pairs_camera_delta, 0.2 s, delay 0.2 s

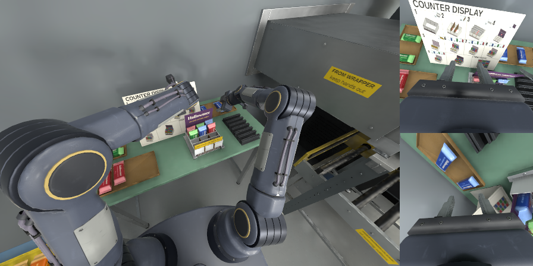R 124 -176 850, -39 6 92, -28 94 -18, 58. L -116 -116 621, -32 -1 95, 89 -34 29, 52. Base. Camera 1534, 0 -66 -75

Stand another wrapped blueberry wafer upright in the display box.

R: position x=-42 y=+1 z=+56 rotation rx=-10.6 ry=+2.4 rz=+29.7 | L: position x=-47 y=-52 z=-74 rotation rx=-0.2 ry=-0.8 rz=+0.0 | base forward=+0 left=+0 turn_left=+0.0
